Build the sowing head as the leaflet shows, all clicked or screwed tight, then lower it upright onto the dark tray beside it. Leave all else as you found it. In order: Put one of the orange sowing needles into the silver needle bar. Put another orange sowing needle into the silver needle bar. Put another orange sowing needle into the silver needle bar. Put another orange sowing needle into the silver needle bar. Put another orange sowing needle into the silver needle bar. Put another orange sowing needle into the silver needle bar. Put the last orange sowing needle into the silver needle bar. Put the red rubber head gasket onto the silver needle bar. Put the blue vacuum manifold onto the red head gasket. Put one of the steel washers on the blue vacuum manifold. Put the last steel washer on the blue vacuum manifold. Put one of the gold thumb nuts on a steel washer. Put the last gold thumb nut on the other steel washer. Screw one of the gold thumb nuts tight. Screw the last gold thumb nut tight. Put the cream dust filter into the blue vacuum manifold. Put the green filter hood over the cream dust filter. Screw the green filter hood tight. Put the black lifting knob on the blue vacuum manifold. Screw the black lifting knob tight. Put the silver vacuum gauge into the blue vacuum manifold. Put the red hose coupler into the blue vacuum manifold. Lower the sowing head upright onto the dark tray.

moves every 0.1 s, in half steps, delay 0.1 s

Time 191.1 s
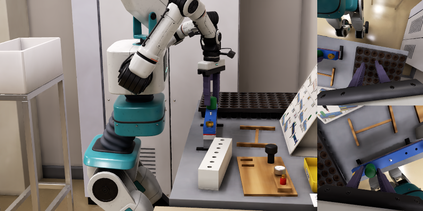C515 R551626731500600500455500411051e524522670 L555613794500600500482500598038e517570855

R500500500500386500500
R500500500500384500500
R500500500500384500500
R500502500500384500500e534536477
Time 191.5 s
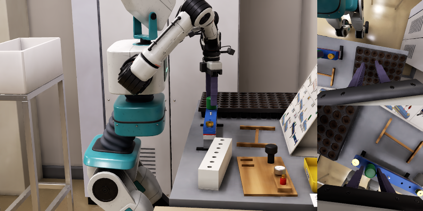C515 R550625731500600500540500408051e533530663 L555613794500600500482500598038e517570855

R500502500500384500500
R500500500500384500500
R500500500500384500500e528536485
R500500500500384500500
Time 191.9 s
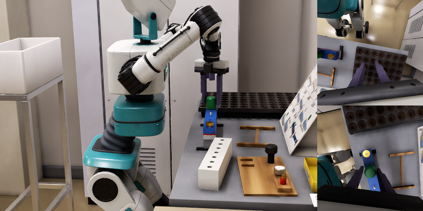C515 R551626731500600500596500473051e540538659 L555613794500600500482500598038e517570855

R500500500500384500500
R500502500500384500500e521534490
R500502500500384500500
R500500500500384500500
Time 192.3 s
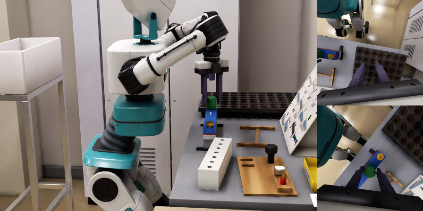C515 R551626731501600500581499558051e545546657 L555613794500600500482500598038e517569855

R501500498499384502500e515532496
R500500500498384499500
R499500502500384500500
R500500500500384500500
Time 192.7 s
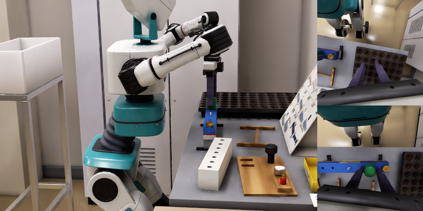C515 R550626731500600500506500600051e548554656 L555613794500600500482500598038e517570855

R501500498500384500500e511524501
R500500500500384500500
R500500500500392500460
R500502500498434499460
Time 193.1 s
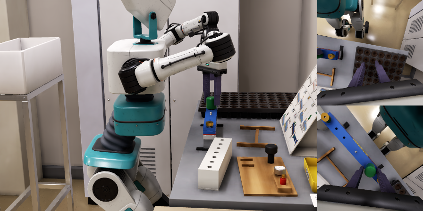C515 R551626731500600500428500570051e551560655 L555613794500600500482500598038e517569855

R500502500498478499460
R499500502500496500460
R500500500500500500490
R500500500500500500490
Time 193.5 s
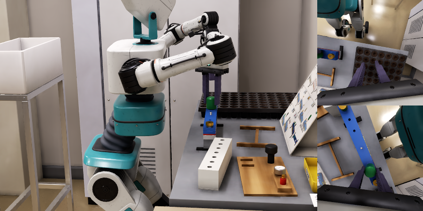C515 R551626731500600500421500562040e551560656 L555613794500600500482500598038e517569855

R500500500500500500490
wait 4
R500500500500550500500
R500500500500600500500e489472499
R500500500500616500500
R500500500500616500500
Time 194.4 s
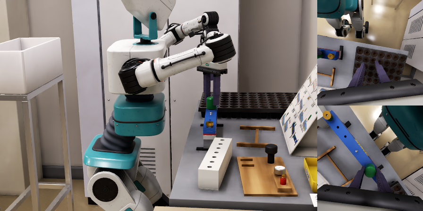C515 R551626731500600500459500591040e549556656 L555613794500600500482500598038e517570854

R500500500500616500500
R499500502500616500500e486466502
R499500502500616500500
R499500502500616500500
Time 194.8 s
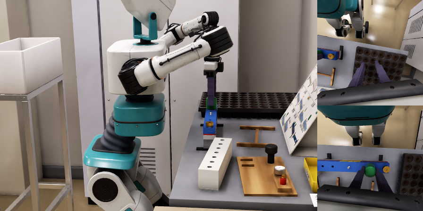C515 R551626731500600500545500589040e546549656 L555613794500600500482500598038e517570854

R499500502500616500500
R501500503500616500500e479462510
R501500503500616500500
R501500503500618500500
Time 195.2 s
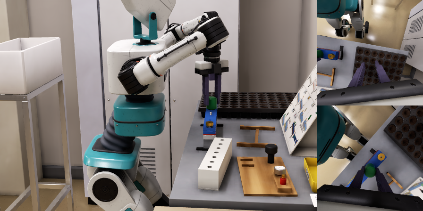C515 R550626730500600500598500522040e542542658 L555613794500600500482500598038e517570854

R501500503500618500500
R503500504500616500500e472460520
R503500504500616500500
R503500504500616500500
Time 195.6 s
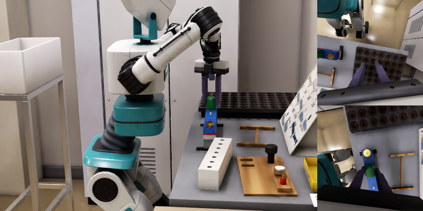C515 R550626730500600500578500438040e536534661 L555613794500600500482500598038e517569855

R503500504500616500500
R503500504500616500500e462462530
R504500502500616500500
R504500502500616500500
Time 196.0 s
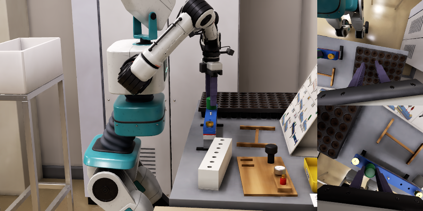C515 R550626731500600500501500400040e528526667 L555613794500600500482500598038e517570855

R504500502500616500500
R504500502500610500511
R504500502500568500500
R504500502500522500500
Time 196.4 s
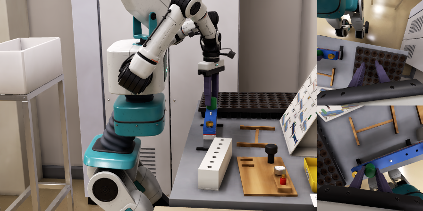C515 R550626731500600500428500431040e521520673 L555613794500600500482500598038e517570855

hold
hold
R498500499
R498500499500492500500
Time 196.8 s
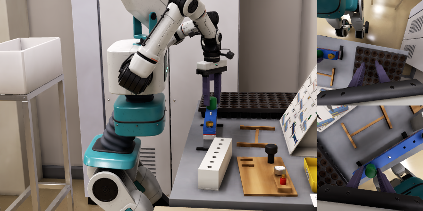C515 R551626731500600500425500434051e521520673 L555613794500600500482500598038e517570855

R498500499500452500500
R500500500500406500500
R501500498500386500500
R500500500500384500500e537530471
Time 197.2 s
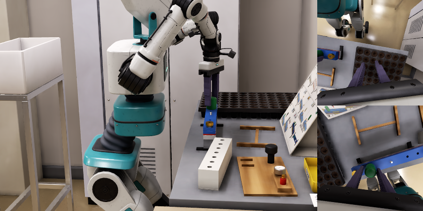C515 R551626731500600500464500407051e528525667 L555613794500600500482500598038e517570855

R500500500500384500500
R500500500500384500500
R500500500500384500500
R500500500500384500500
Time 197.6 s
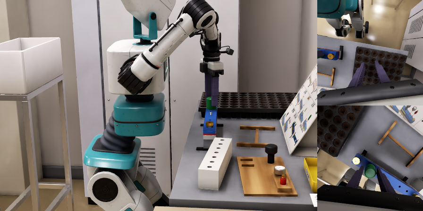C515 R551626731500600500550500414051e536533662 L555613794500600500482500598038e517570855

R500500500500384500500e526534484
R500502500500386500500
R500500500500386500500
R500500500500384500500
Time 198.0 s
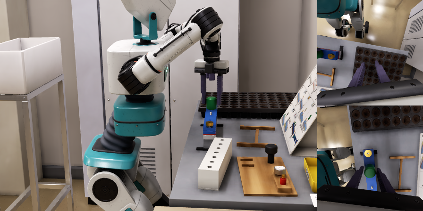C515 R551626731500600500599500484051e542541658 L555613794500600500482500598038e517570855

R500500500500384500500e520532492
R500502500499384502500
R500500500499384502500
R500500500500384500500e514530494
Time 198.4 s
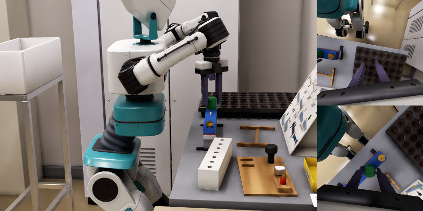C515 R551626731500600500575500566051e546549656 L555613794500600500482500598038e517570855

R500500500500384500500
R500500500500384500500
R500502500500384500500e512528499
R500502500500384500500
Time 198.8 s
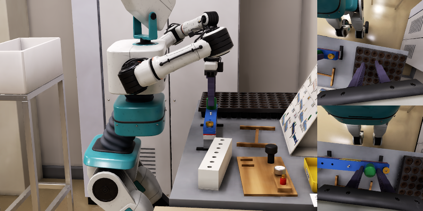C515 R551626731500600500496500600051e549556656 L555613794500600500482500598038e517570855

R500500500500382500500
R500500500500392500460
R500500500500434500460e503508504
R500500500498476499460
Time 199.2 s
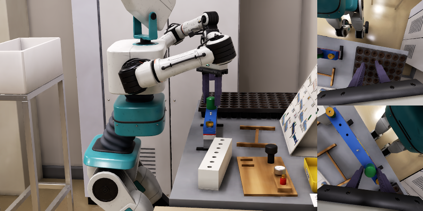C515 R551626731500600500425500566051e551561655 L555613794500600500482500598038e517570855

hold
R500500500500500500460
hold
hold
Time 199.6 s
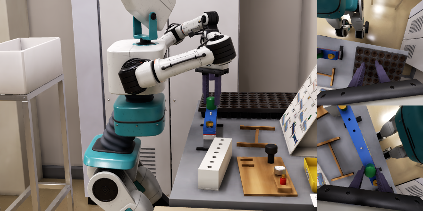C515 R551626731500600500421500562040e551560656 L555613794500600500482500598038e517570855

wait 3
R500500500500550500500
R500500500500600500500
R500500500500616500500
R500500500500616500500e488468501
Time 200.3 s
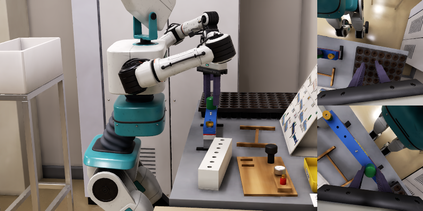C515 R551626731500600500459500591040e550557656 L555613794500600500482500598038e517570854

R500500500500616500500
R500500500500616500500
R499500502500616500500
R499500502500616500500e483464507
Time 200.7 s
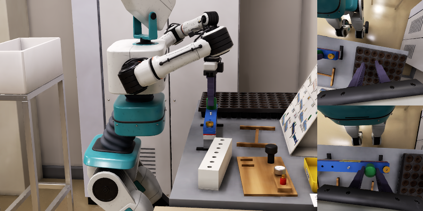C515 R551626731500600500545500589040e547551656 L555613794500600500482500598038e517569855

R501500503500616500500
R501500503500616500500
R501500503500616500500e480464513
R501500503500618500500
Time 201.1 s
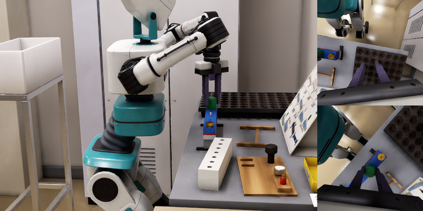C515 R550626730500600500598500522040e543543657 L555613794500600500482500598038e517569855

R501500503500618500500
R501500503500616500500e473464518
R503500504500616500500
R503500504500616500500
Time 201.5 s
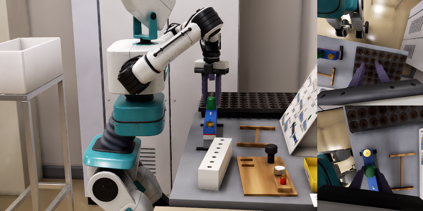C515 R550626731500600500578500438040e537535661 L555613794500600500482500598038e517570855

R503500504500616500500e467462526
R503500504500616500500
R504500502500616500500
R504500502500616500500
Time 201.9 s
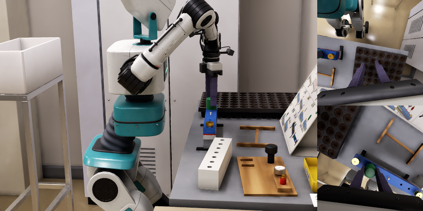C515 R550626731500600500501500400040e529527666 L555613794500600500482500598038e517570854

R504500502500618500500
R504500502500610500510e459468538
R504500502500568500500
hold
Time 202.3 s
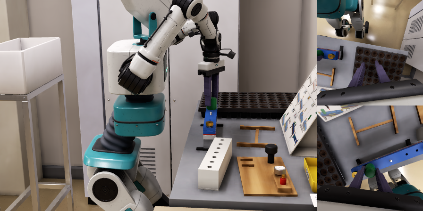C515 R550626731500600500428500431042e522521673 L555613794500600500482500598038e517569855

hold
R498500499500492500500
R498500499500450500500
R500500500500406500500
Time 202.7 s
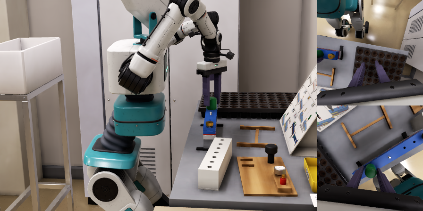C515 R551626731500600500430500429050e524522671 L555613794500600500482500598038e517569855

R500500500500386500500
R500500500500384500500
R500500500500384500500
R500500500500384500500e532534476
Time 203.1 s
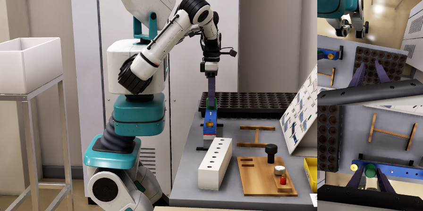C515 R550626731500600500508500400050e533530664 L555613794500600500482500598038e517569855

R501500498500384500500
R500500500500384500500
R500502500500384500500
R500502500500384500500e523534485
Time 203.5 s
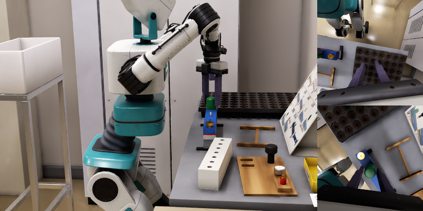C515 R551626731500600500582500443050e540538660 L555613794500600500482500598038e517570855

R500500500500384500500
R500500500500384500500
R500500500500384500500
R500500500500384500500e517530493
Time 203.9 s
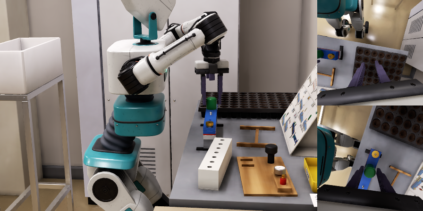C515 R551626731501600500596499528050e545546657 L555613794500600500482500598038e517570855

R500500500499384502500
R498502499499384502500
R500502500500384500500e513530497
R500500500500384500500
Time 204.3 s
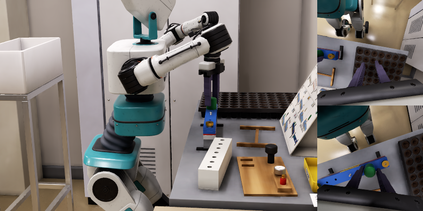C515 R551626731500600500539500592050e548553656 L555613794500600500482500598038e517570855

R500500500500384500500
R500500500500384500500e510524498
R500500500500384500500
R500500500500392500486
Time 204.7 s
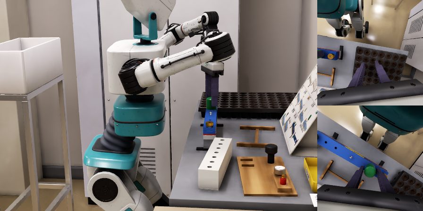C515 R551626731500600500453500588050e550559656 L555613794500600500482500598038e517570854

R500502500500434500500
R500500500500478500500
hold
R500500500500500500500
